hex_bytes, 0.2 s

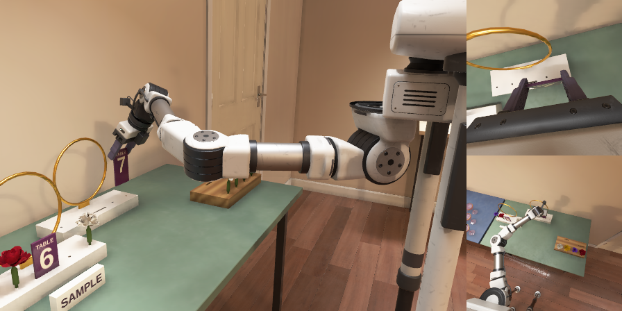R -337 318 1132, -54 80 26, 43 0 90, 59. Base. Camera 1342, 1 27 96, 100 -2 0

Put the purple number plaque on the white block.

80A61292A8017F48298E8800800800
